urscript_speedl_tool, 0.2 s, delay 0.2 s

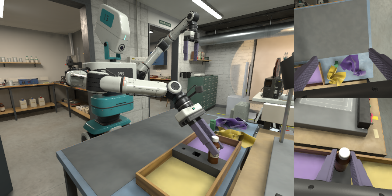R 235 270 439, 51 71 -49, -70 0 -72, 32. L 297 -61 992, 0 100 0, 69 0 72, 128. Base. Camera 364, 0 20 98, 100 1 0

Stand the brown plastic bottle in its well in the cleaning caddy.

speedl(in_tool([-0.019, -0.001, 0.015, 0.00, 0.00, 0.00]), a=5) # right
rq_move(202) # right
speedl(in_tool([0.000, 0.000, 0.000, 0.00, 0.00, 0.00]), a=5) # left
rq_move(0) # left
set_base([0.000, 0.000, 0.00])
